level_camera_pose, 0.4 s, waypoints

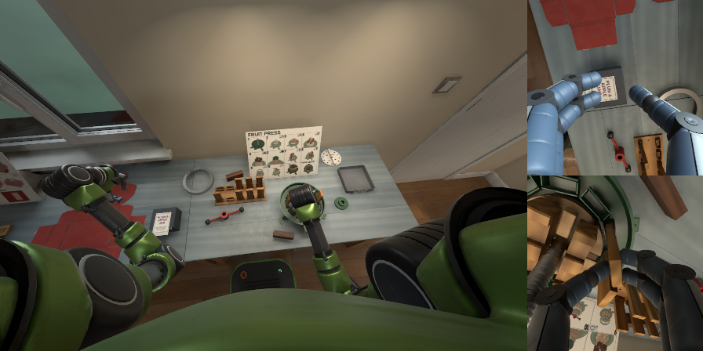R 149 779 305, -15 99 4, -73 -8 -68, 6, tips 0 -12 145, 12 12 146, -12 12 146. L -569 634 301, -24 97 1, 13 3 99, 29, tips 0 24 145, 12 -23 146, -12 -22 147. Base. Head -6 59. Camera 950, 0 86 51, 100 0 0
R537695326485599504427492432006t500500500i500500500m500500500 L358658325476597501513503599029t500500500i500500500m500500500 B500500500 E500500

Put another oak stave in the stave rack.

R532676326484599504430491429000t500518491i500485493m500484493 L360659326483599501507500600029
